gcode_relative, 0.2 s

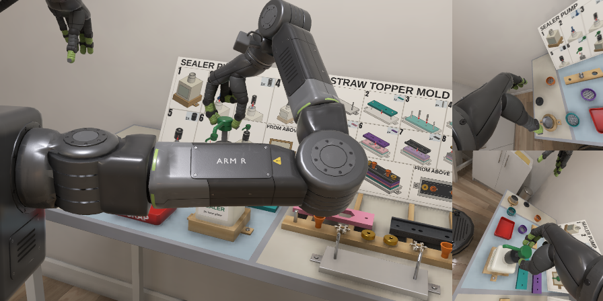R 356 -408 241, 0 0 -100, 57 82 0, 32, tips 15 22 124, 24 69 126, 6 70 125, -10 40 67, -22 39 60. L 498 -81 331, 0 0 -100, -100 0 0, 96, tips 15 12 123, 21 -106 124, 4 -106 125, -13 -107 122, -28 -104 102. Camera -523 -413 516, 93 0 -36, 2 -100 5

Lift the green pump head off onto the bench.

T1 G91 G1 X0.0 Y0.0 Z0.0 A0.0 B0.0 C0.0 S23.4
T1 M100 (thumb) 0.1 2.4 0.0
T1 M100 (index) 0.0 -3.8 0.0
T1 M100 (middle) 0.0 -3.2 0.0
